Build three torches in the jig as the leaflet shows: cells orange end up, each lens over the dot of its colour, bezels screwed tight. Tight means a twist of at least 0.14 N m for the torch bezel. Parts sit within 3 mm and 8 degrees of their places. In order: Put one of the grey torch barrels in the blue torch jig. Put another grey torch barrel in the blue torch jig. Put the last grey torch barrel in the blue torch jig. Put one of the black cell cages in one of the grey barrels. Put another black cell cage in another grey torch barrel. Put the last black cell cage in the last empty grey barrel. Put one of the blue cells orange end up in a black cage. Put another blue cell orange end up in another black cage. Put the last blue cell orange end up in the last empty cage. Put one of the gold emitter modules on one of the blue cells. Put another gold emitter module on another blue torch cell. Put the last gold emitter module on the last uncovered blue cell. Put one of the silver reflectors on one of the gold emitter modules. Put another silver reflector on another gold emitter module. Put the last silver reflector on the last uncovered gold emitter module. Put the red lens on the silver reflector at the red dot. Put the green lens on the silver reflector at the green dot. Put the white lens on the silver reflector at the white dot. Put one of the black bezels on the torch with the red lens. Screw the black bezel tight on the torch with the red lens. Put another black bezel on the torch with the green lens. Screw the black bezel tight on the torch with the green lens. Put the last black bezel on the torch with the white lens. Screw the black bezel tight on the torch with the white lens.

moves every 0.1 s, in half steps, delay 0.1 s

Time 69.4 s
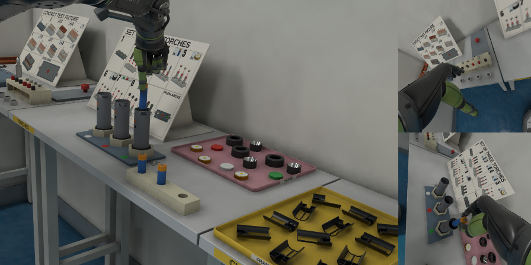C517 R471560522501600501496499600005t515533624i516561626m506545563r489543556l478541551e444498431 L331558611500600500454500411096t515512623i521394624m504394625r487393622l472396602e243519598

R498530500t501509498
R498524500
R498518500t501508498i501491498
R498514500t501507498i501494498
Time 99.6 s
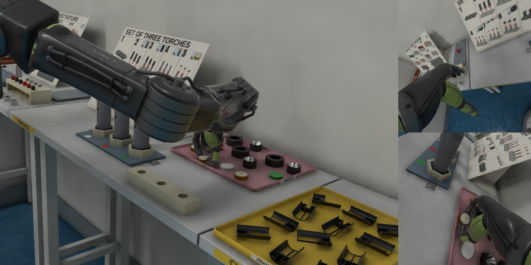C517 R512602518500600500454500589017t517525607i517571608m506543575r490540566l479539559e490547433 L362558581500600500455500411096t515512623i521394624m504394625r487393622l472396602e274519567

Rt500497500i501497499m500500498r500500498l500501499
Rt500501499i501497499m500500497r500500497l501500497
Rt500504499i501495499m500500497
Rt500504499i500495499m500500497r500500497l501501497
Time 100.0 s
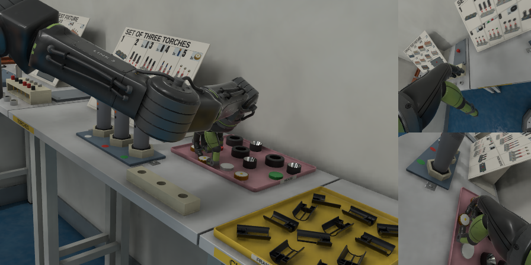C517 R512602518500600500455500589018t517523606i518568607m506544572r490540564l479539557e490547433 L362558581500600500455500411096t515512623i521394624m504394625r487393622l472396602e274519567

Rt500504499i500495499m500500497r500500497l501500497
Rt500505499m500500497r500500497
R498492500m500500497r500500497l500500498
R498484500m500500497r500500497l500500498
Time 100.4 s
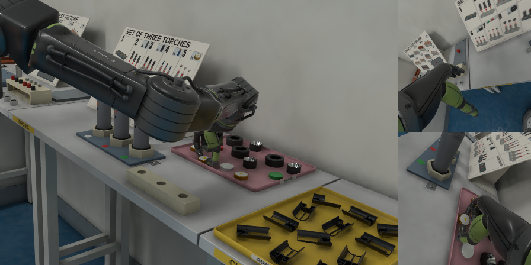C517 R512602518500600500455500589017t517524607i517568608m506544568r490540560l479539554e490547433 L362558581500600500455500411096t515512623i521394624m504394625r487393622l472396602e274519567

R498466500i501494498m500500497l500501498
R496448500
R490426501m500500497r500501498l500501499
R482412501
